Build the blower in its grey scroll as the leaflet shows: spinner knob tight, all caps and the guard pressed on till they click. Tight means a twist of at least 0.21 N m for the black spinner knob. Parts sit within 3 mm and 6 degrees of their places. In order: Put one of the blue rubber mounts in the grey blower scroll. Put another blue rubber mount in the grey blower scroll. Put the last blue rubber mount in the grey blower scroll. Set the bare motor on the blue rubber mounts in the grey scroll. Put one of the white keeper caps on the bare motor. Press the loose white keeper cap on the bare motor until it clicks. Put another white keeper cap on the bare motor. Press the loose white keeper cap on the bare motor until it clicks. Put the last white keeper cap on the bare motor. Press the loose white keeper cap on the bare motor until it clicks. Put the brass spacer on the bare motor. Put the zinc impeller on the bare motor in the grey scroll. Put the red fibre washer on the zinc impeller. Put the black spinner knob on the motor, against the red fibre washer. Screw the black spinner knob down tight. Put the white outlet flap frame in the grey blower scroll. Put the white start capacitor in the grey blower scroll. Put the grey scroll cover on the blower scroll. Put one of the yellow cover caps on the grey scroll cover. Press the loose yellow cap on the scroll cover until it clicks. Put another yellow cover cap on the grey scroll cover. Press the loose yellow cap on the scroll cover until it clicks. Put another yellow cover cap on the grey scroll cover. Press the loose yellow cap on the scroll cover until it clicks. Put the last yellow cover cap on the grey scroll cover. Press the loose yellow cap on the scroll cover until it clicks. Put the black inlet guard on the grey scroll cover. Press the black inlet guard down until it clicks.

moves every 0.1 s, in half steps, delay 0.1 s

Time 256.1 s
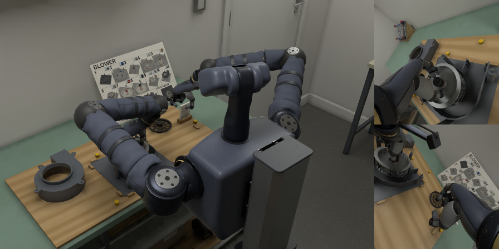C535 R496717592500600500404500529018t517523606i517570608m506543574r490540566l479539560e598654579 L449735550500600500600500507038t515480624i523427625m506428625r490460566l479461560e429662491

L500498498500520500500t500498500i500501500m500501500
L500500500500530500500t500494499i500503499m500503499r500500498l500500499
L500500500500542500500t501490497i500504499m500504498r500500497l500500497
L498500500500556500500l501500497e476484465
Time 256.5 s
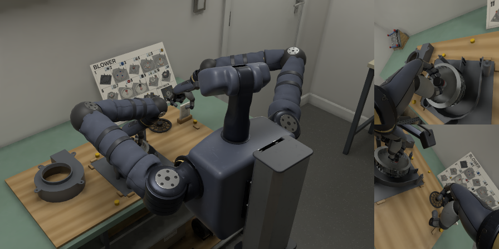C535 R496717592500600500404500529018t517523606i517570608m506543574r490540566l479539560e598654579 L449735550500600500599500489024t515472624i523434625m506434625r490460565l479461559e427661488

L498500500500572500500t500492498i500504499m500505499r500500497
L498498500500584500500t499491498r500500497l501499497
L498500500500590500500t499490498i499504499e454496427
L498500500500594500500m500505498r500500497l500500498
